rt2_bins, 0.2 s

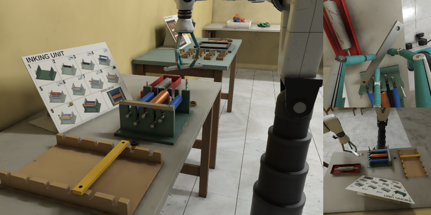R 410 -391 172, 0 0 -100, -68 73 0, 39, tips 0 -10 197, 29 17 201, -29 17 201. Camera 179 836 457, 24 -90 -37, -97 -26 0

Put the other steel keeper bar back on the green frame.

0 132 147 136 128 128 100 220 128 128 128 128 128 128 128 128 128
